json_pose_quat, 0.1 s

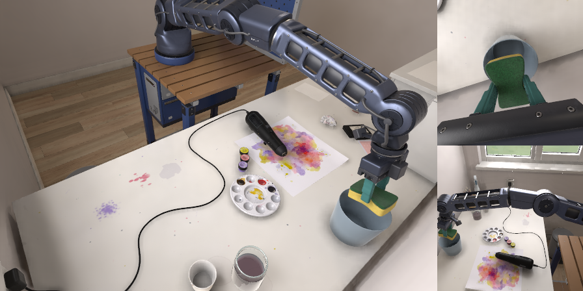R 196 995 927, 1 23 -97, -99 10 1, 48. Camera 778 1057 1454, -47 -55 -69, -79 61 6
{"arm": {"position": [0.196, 0.995, 0.927], "rotation": [0.082, -0.664, 0.739, 0.083], "gripper": 0.048}}

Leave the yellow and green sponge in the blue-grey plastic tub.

{"arm": {"position": [0.193, 1.000, 0.925], "rotation": [0.085, -0.664, 0.738, 0.086], "gripper": 0.046}}
